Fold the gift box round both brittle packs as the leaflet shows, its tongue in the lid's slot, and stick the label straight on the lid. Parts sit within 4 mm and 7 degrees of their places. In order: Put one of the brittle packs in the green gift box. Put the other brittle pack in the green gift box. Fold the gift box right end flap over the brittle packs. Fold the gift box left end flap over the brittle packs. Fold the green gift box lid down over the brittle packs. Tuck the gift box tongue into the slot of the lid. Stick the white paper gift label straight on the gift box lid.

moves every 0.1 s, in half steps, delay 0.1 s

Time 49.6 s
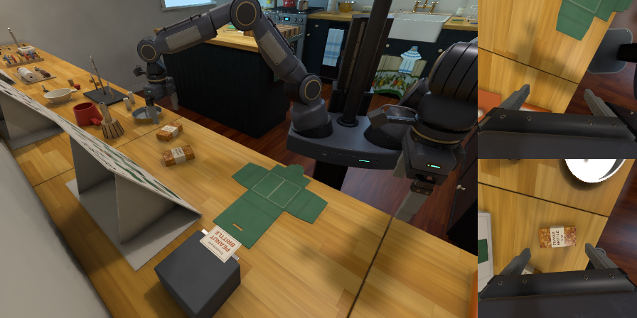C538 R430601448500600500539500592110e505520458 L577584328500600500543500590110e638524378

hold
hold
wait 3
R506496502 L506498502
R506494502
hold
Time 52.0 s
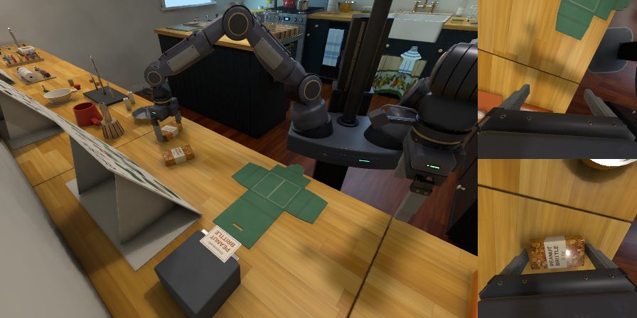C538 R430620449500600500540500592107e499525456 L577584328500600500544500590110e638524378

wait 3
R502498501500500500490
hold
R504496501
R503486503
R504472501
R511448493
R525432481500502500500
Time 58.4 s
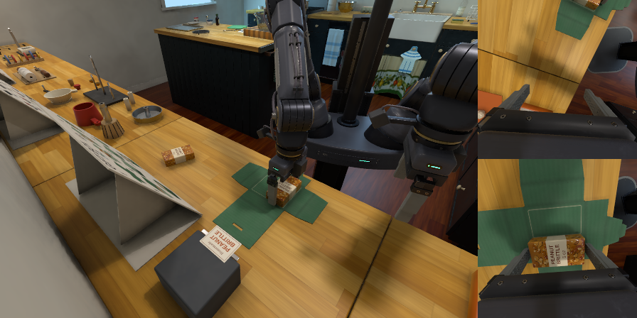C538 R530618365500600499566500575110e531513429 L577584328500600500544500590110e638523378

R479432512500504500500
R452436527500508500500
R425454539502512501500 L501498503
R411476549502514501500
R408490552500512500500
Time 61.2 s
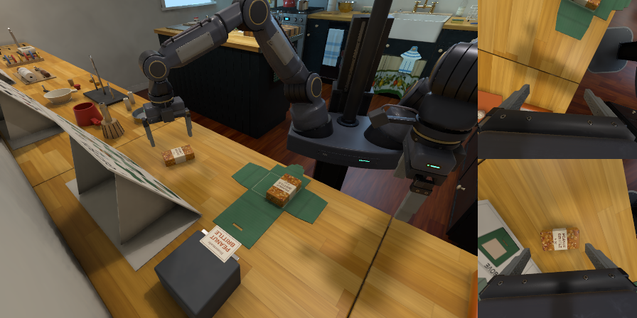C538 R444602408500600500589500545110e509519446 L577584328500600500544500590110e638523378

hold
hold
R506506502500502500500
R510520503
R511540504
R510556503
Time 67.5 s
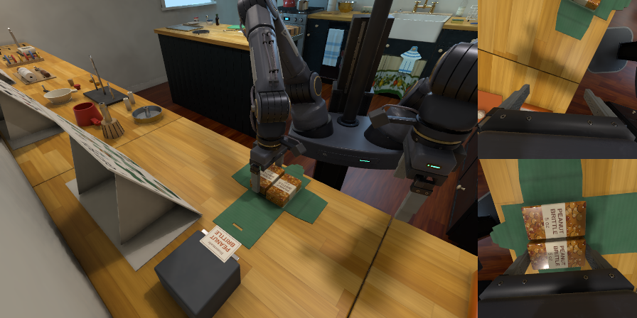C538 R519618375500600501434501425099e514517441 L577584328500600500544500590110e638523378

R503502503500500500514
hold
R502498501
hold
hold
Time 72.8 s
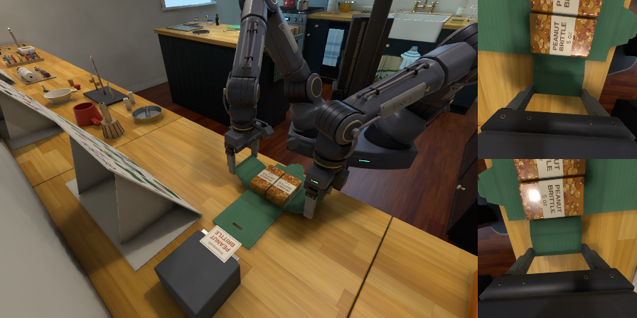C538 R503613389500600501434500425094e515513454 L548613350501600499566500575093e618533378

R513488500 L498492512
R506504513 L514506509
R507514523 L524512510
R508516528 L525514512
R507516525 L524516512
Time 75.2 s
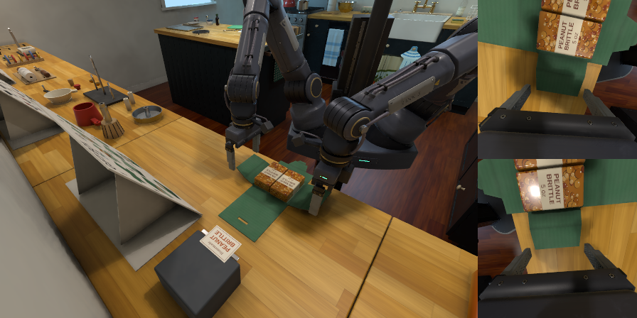C538 R502615398500600500434500425106e518510459 L552613354497600501554501584106e623529380

R487498494495500496500 L483484522507410523500
R485502487494500494500 L479488525509404524500
R485508489494500492460 L475496526509404526460
R492516491494500492460 L476504524507404525460
R500520494492500493460 L479508521507406523460
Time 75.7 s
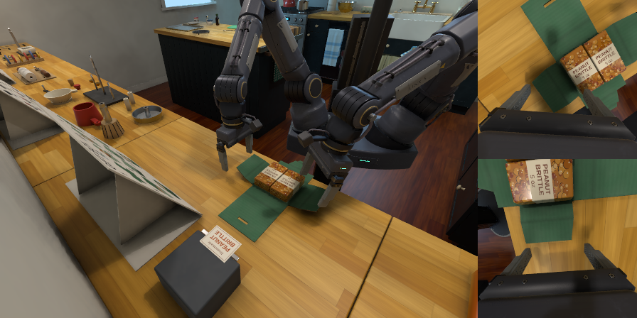C538 R497616396506600495434500425106e516512460 L546610359476597495474498596106e626520387

R503520497494500494500 L481510519509410524500
R507516498495500494500 L487516515507432519461
R508510496497500497460 L495524509503466509500
R507504498498500499460 L499522504501488503500
R504500499498500499461 L504514501
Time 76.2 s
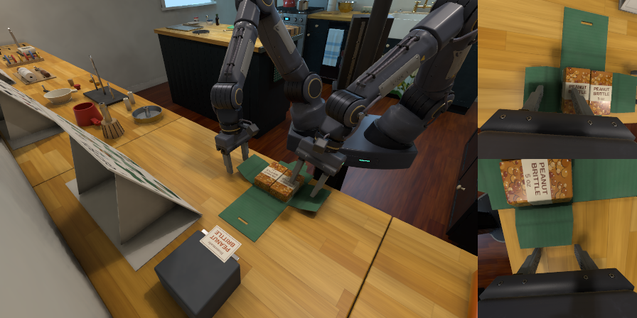C538 R498620395510599491434500425065e513514458 L541614363467593483426485566056e621516398

hold
R500500500
hold
hold
hold
R507496498
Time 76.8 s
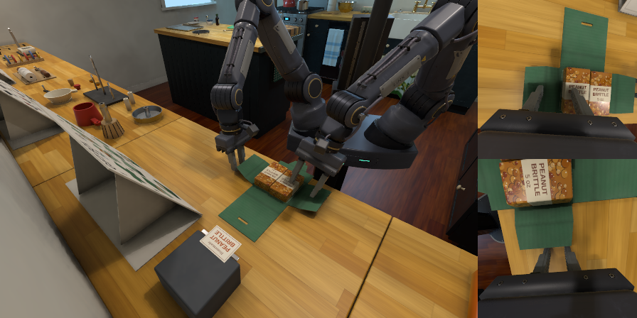C538 R498621395511599490434500425028e513514458 L541614363466593484426484565056e621516398

R514494494
R518490491494500492500
R518488489486500483500
R523494482481500481500
R526502477483500482500
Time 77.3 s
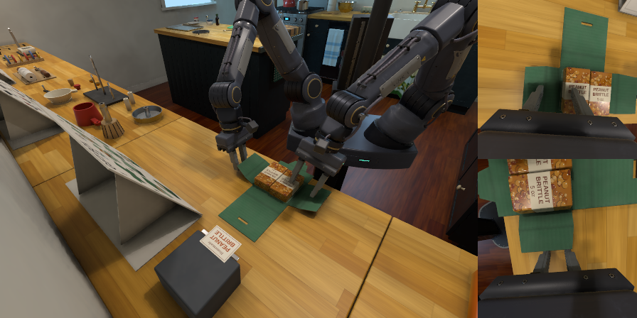C538 R500619393518597484434500425028e513514459 L541614363466593484426484565056e621516398

R531508476486500485500
R531508476489500488500
R529502480494500492500
R524494484
R521486488499500502500
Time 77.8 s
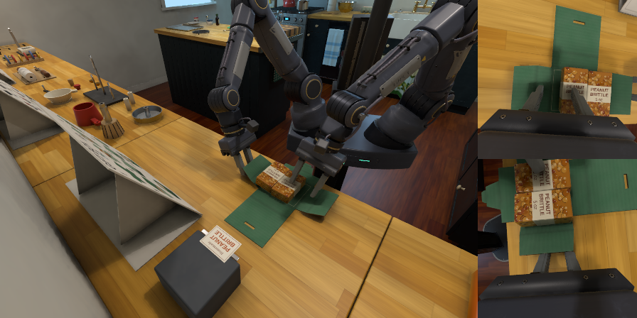C538 R506620388528593476434500425027e510516460 L541614363466593483426484565056e621516398

R522486484503500505500
R524486483506500508500
R527488481509500511500
R527492481513500512500
R524498483514500515500
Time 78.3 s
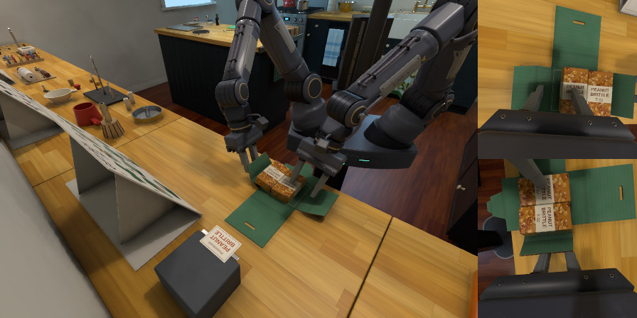C538 R509615385522595480434499425027e513514459 L541614363466593483426485565056e621516398

R522498484512500514500
R523498482509500511500
R514490490508502509500
R513484492505502506500
R519484485501500503500
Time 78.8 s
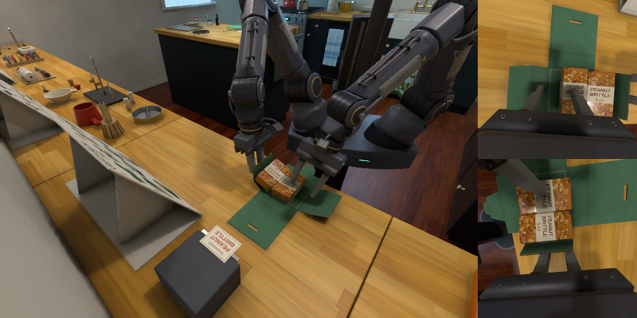C538 R512613383511599491434500425027e515513454 L542614363466593483426484565056e621516398

R528486477
R533494475
R529502480
R526506483
R519506487
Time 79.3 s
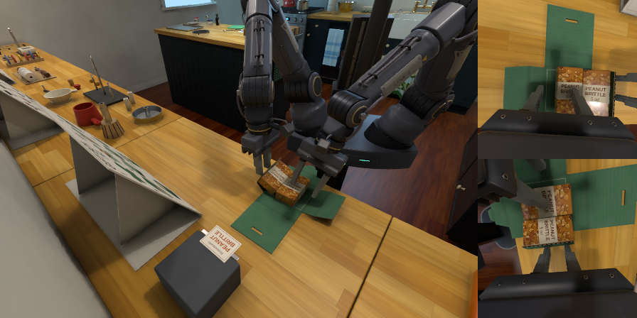C538 R517611379510599492435500424027e516513451 L542614362467593483426485565055e621516398

R513504492
hold
L500514506
hold
R508504494
R499504497496496499500
R487502502496492499500
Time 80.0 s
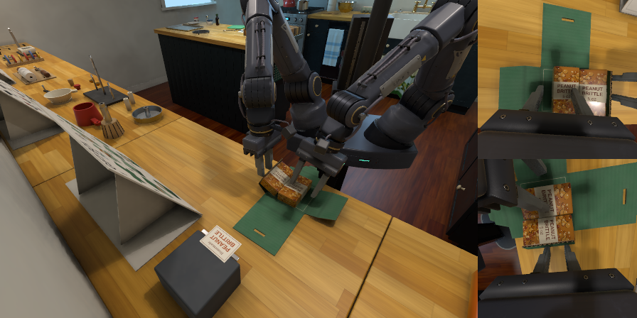C538 R518611378510599492435500424028e516513450 L542614362466593483426485565055e621516398

R479498508498494499500 L503510505
R479490512 L503504505
R485482514 L503492503
R492474512 L507478504496500499474
R496464507502500501500 L519474519486498504500
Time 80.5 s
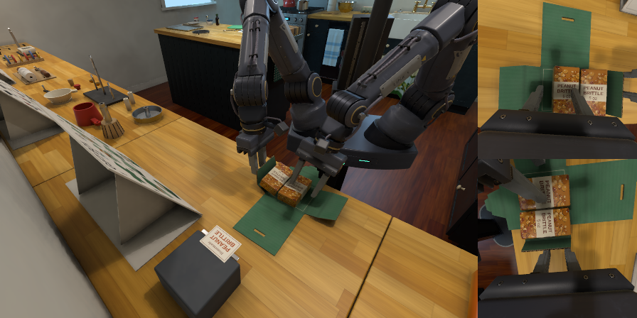C538 R513610380511599491438500422028e516513452 L542614363467593484426485565056e621516398

R499460504501500503500 L531482533477496507500
R501472503501500503500 L525490527481498507500e517478539
Le518498489
R503500499 Le518508462
Le517510459
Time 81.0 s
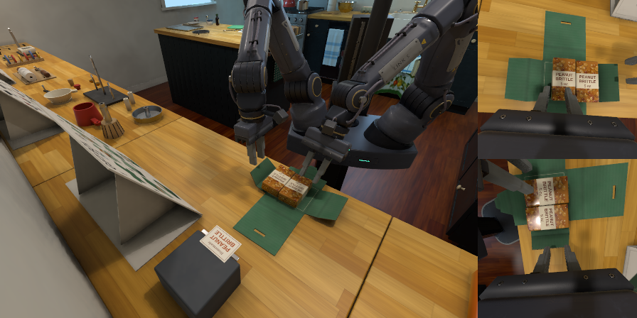C538 R512603381509599492438500422028e518511455 L546610368464589472425490565030e626510406

Le517510459
Le518514457
Le518516455
R504498499500500500540 L505500504497498501500e517514466
R515496492501500503540 L518502523484496505500e504488520
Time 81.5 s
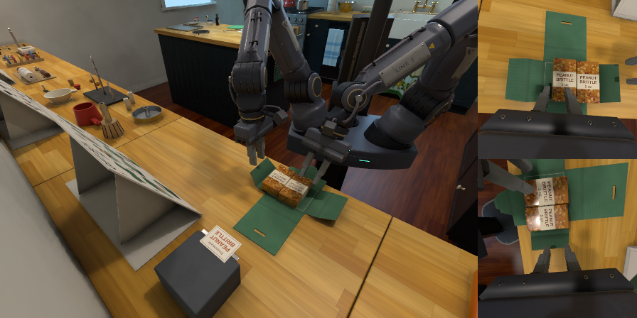C538 R512603381509599492438500422028e518511455 L546610367464589472425490565030e631513396

R530496486504500508540 L533508540472494510500
R543500484506500508540 L537512548467494512500
R552504483506500508540 L538518539469494511500
R551508485506500508540 L527528527479496508500
R545506489506500508540e500506473 L515540513
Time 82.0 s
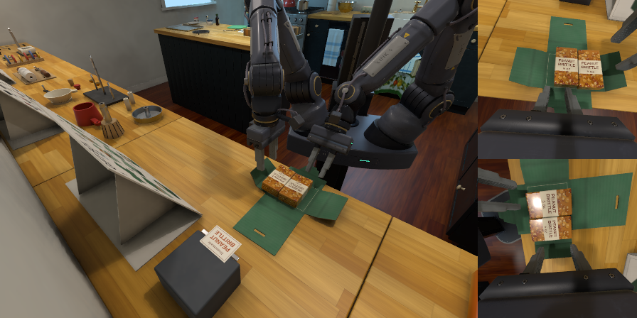C538 R520604377504600496438500422059e519512450 L553613376459577451422499563030e626507414

R534504492505500506536 L506538502
R520502496503500503500 L502528501
R513500500 L501514503
R504500499 L501514503502500501500
hold
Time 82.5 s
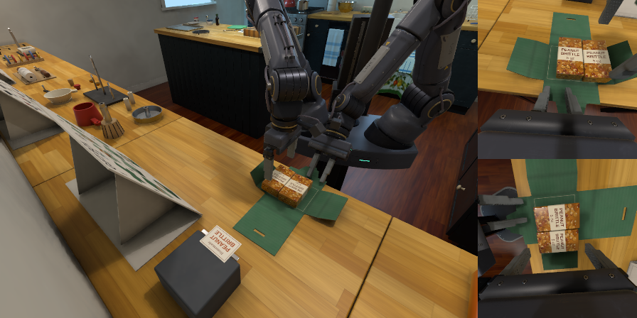C538 R528605375500600500438500422110e519512445 L555619377458574447422500562030e620509416

hold
hold
R501504503
R501514503
R502530501
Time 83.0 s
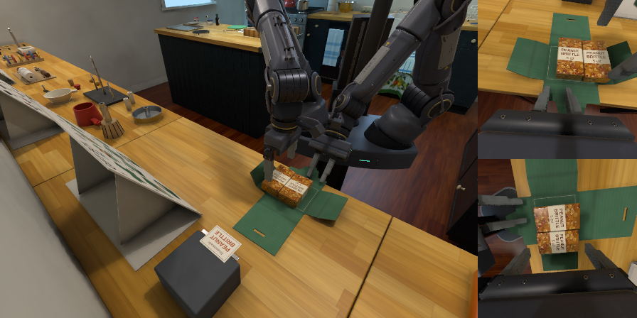C538 R528606375500600500438500422110e519513445 L555619377458573447422500562030e620510415

R501540496
R501542498
R500538500
R501528503
R501520503
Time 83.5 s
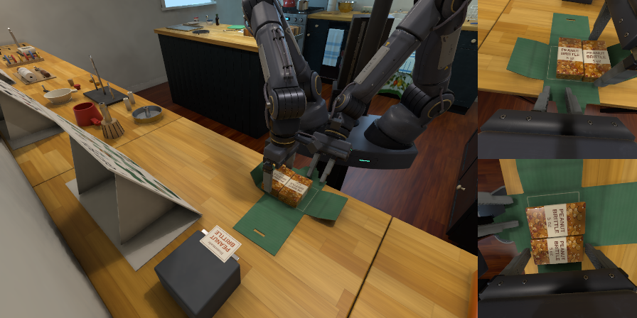C538 R527616375500600500438500422110e517515440 L555619377458573447422500562030e620510415

R501510503
hold
hold
R500500500500500500483
hold
hold
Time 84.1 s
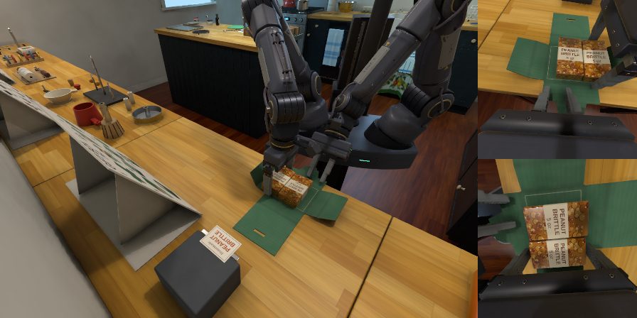C538 R527618375500600500438500422108e516516439 L555619377458573447422500562030e620510415

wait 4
R501498503500500500490
R502498501
R504498499498500499500
R508498496497500497500
R510498495495500494500
R513498492494500494500
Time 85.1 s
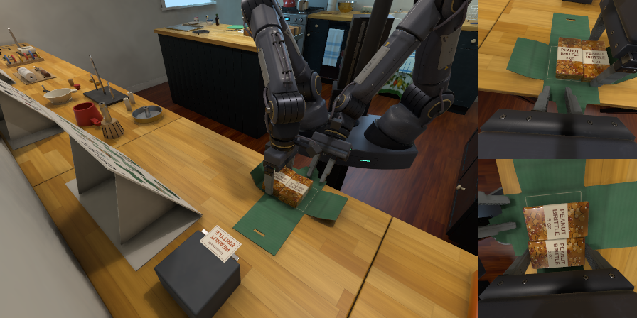C538 R528618374501600499438500422099e516516439 L555619377458573447422500562030e620510415

R516498490494500494500
R516498490495500494500
R513500492497500495500
R508500494
R505500497498500499500
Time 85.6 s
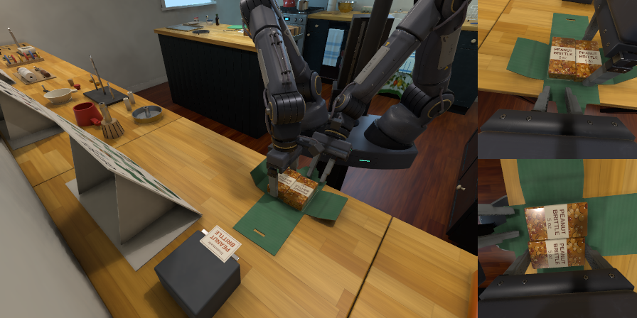C538 R531619372507600495438500422099e516517439 L555619377458573447422500562030e620510415

R504498501498500499514
hold
hold
hold
hold
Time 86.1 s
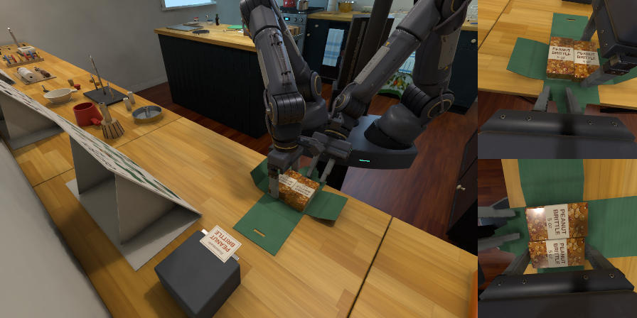C538 R532619372507600494438500422110e516517439 L555619377458573447422500562030e620510415

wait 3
R500498500
R500488500
R499476502
R490458505
R475446511498500499500
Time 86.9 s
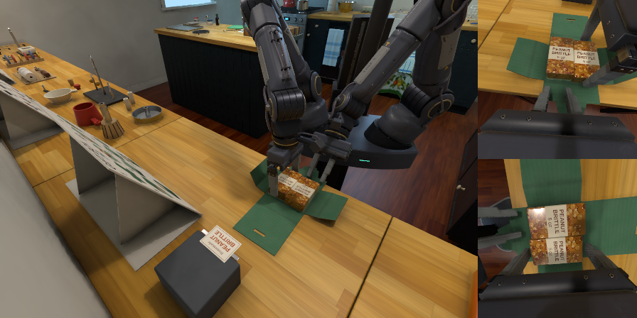C538 R531615372507600494438500422110e516516440 L555619377458573447422500562030e620510415

R448452519497500497500
R423468530495500494460
R415482544493500489460
R419490550491500489460
R437508545491500489500
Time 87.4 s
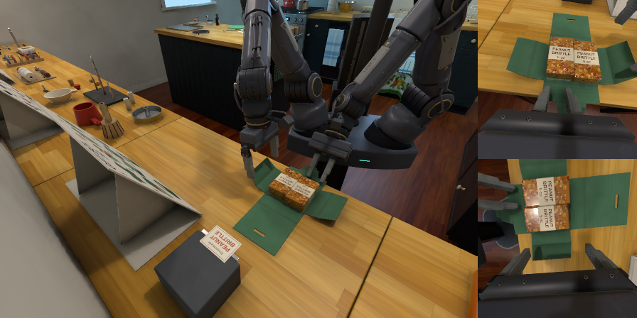C538 R514606380513599489438500422110e516513453 L555619377458573447422500562030e620510415

R459528535493500489460
R481544519493500489460
R501548503490500491460
R518546489492500491460
R526538483494500494465
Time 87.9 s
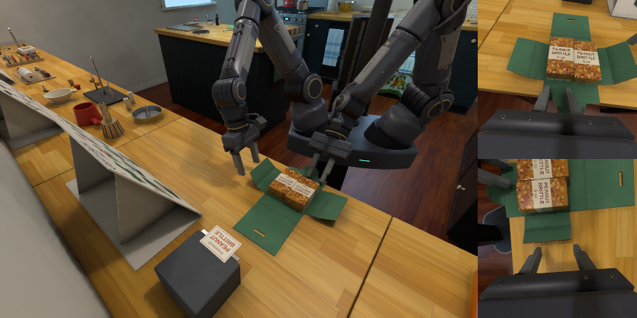C538 R507615385523596481438500422056e512514458 L555619377458573447422500562030e620510415

R525524481497500497500
R520514483
R512506489
hold
hold
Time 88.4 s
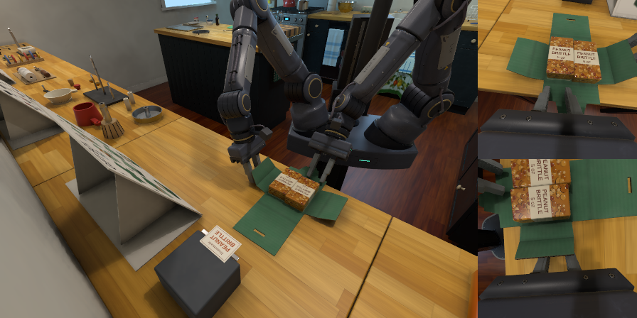C538 R512621381525595480438500422028e509517454 L555619377458573447422500562030e620510415

hold
R508498494499500497500 L501516503
R514498488497500497500 L501518503
R514498488
R511498493
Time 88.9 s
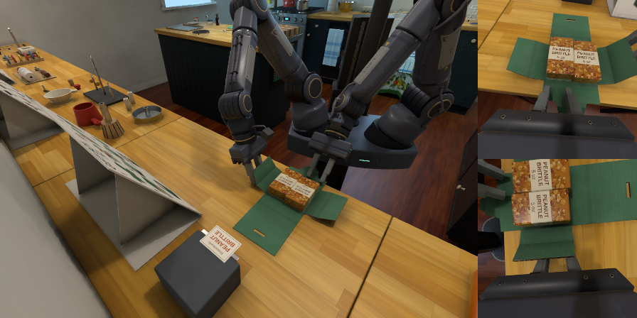C538 R513620379527594478438500422028e509518453 L555619377457573446422500562030e620510415

R508494494
R508488494
R508484494
R511484493
R513484492503500503500
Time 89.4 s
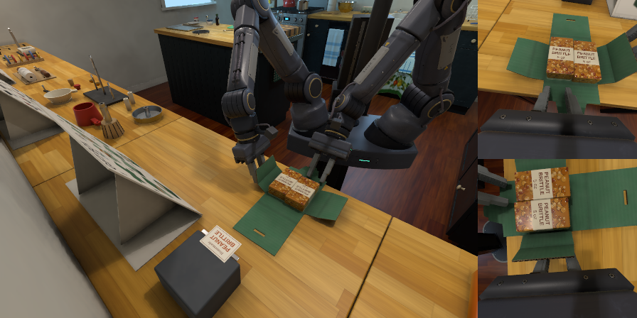C538 R515618378526594479438500422028e509517453 L555619377457573446422500562030e620510415

R516484490508498509500
R518486489511500512500
R519488487510500514500
R519490487508500513500
R517492486507500511500
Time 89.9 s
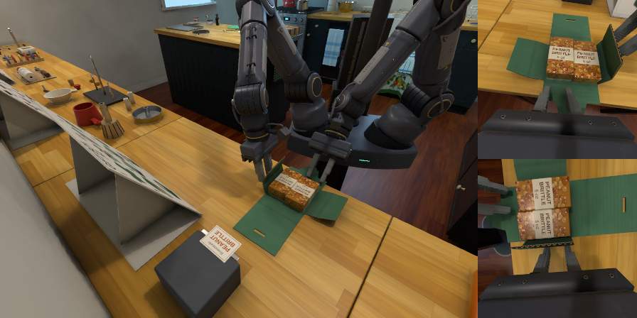C538 R519615375517597486438500422028e513515449 L555619377458573446422500562030e620510415

R511494491505500506500
hold
hold
R506500495502500501500
R510498495503500503500
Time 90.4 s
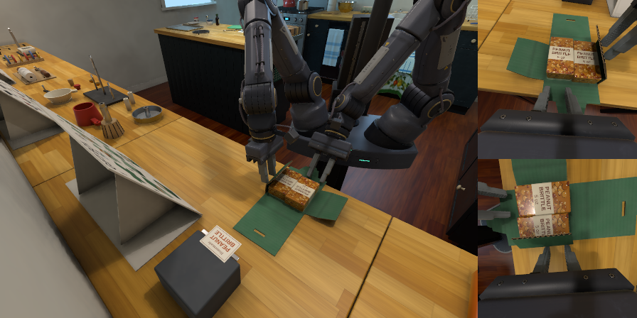C538 R520614374513598489438500422028e514515447 L555619377458573446422500562030e620510415

R509488497503500503500
R507478498501500503500
R513478494501500503500
R519486487
R521498486
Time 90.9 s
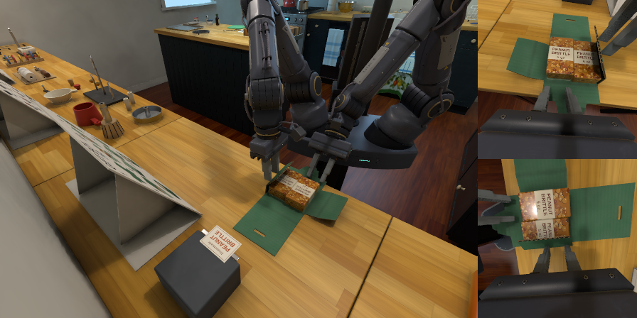C538 R522610372510599491438500422028e516514446 L555619377458573446422500562030e620510415

R521506486
R519510487
R516510490499500497500
R508510494492500491500
R505510497485500483500
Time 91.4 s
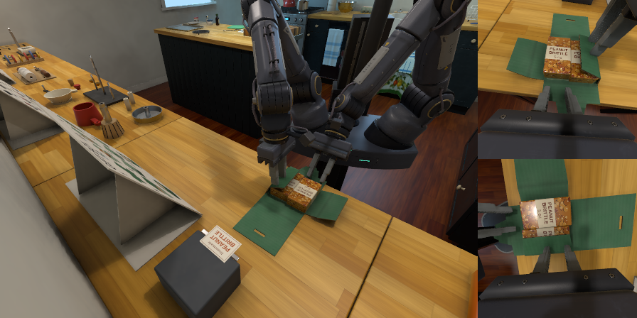C538 R527612369512599491438500422028e516515442 L555619377458573446422500562030e620510415

R503510499481500475500
R503512499477500472500
R502514501476500469500
R497514501476500469500e456528534
R497514501485500481500e466524521
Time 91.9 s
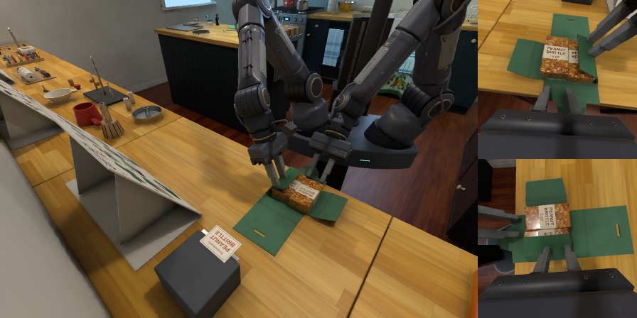C538 R527612368536589472438500422028e510517450 L555619377457573446422500562030e620510415

hold
hold
R499504504505500506500
R496494507508500509500
R491478510515500519500
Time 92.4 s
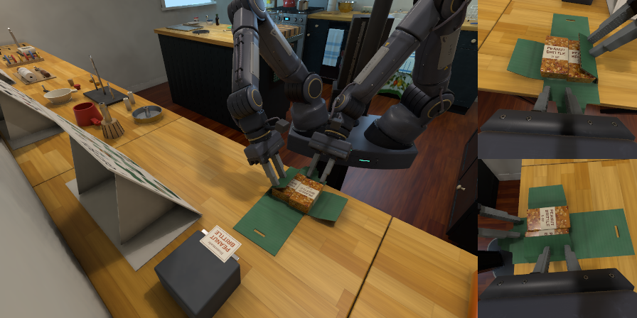C538 R527612369539586469438500422028e507519453 L555619377457573446422500562030e620510415

R488466511523500528500
R494462506522500530500
R499466504523500528540
R508470501519500525540
R518476497519500525540
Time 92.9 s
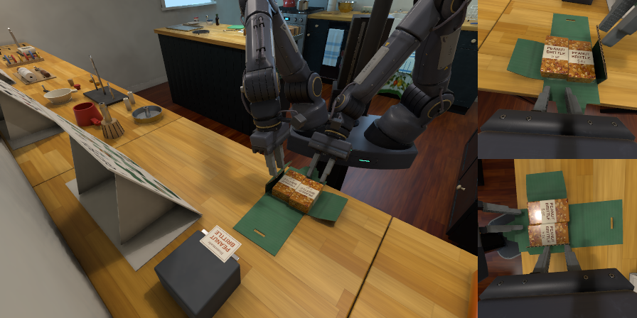C538 R525604370518597486438500421028e515514450 L555619377458573446422500562030e620510415

R533488494519500525540
R547500490518500523540
R554514483512500514540
R547524479505500506538
R535522482
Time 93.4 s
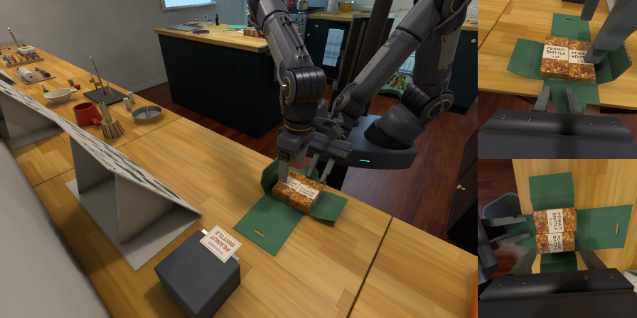C538 R536603367500600500438500421094e520514439 L555619377457573446422500562030e620510415

R522514490
hold
R504500499
hold
hold
hold
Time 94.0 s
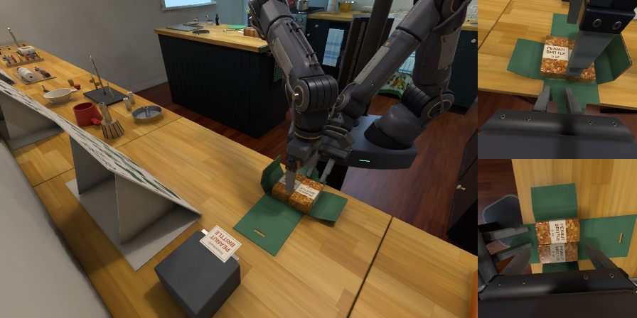C538 R540606365500600500438500421110e521516434 L555619377457573446422500562030e620510415

R500514500
R499528497
R499536497
R500536500
R501534503
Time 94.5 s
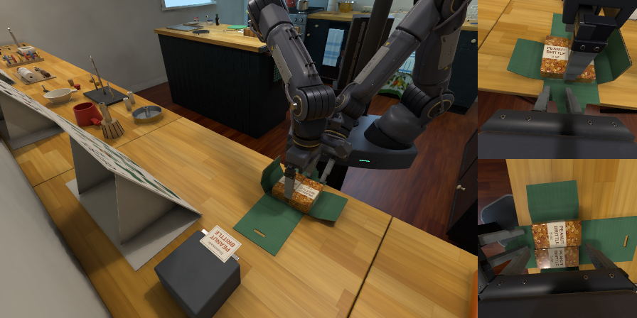C538 R539612365500600500438500421110e520517432 L555619377457573446422500562030e620510415

R501526504
R499514502
hold
hold
R501498503502502501484
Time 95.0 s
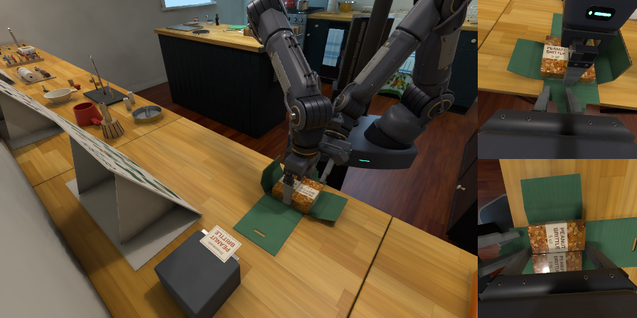C538 R539617365500600500438500421110e520519430 L555619377457573446422500562030e620510415

hold
R502500501500500500500
hold
hold
hold
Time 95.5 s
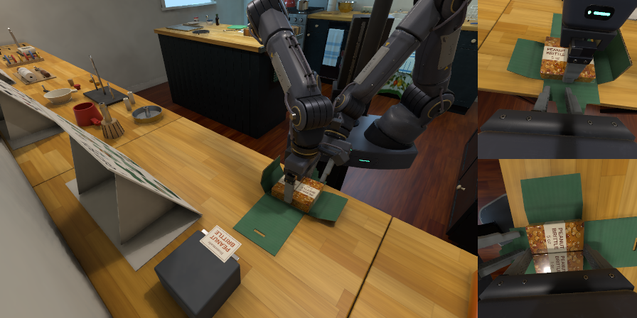C538 R539617365500600500438500422100e520519430 L555619377457573446422500562030e620510415

hold
R502500501499500502492
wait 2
R500500500
R499500502
R496500505
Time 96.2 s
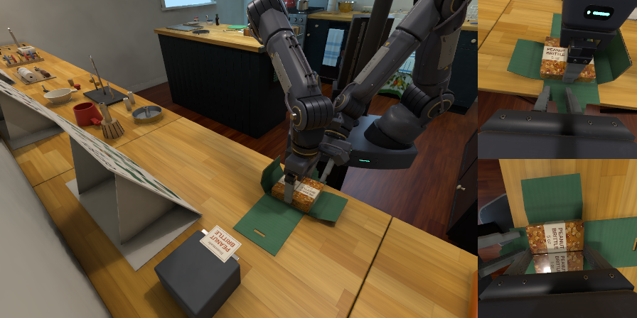C538 R539617365500600500438500422100e520519429 L555619377457573446422500562030e620510415

R491500508
R487498506
R490498505
R492500504
hold
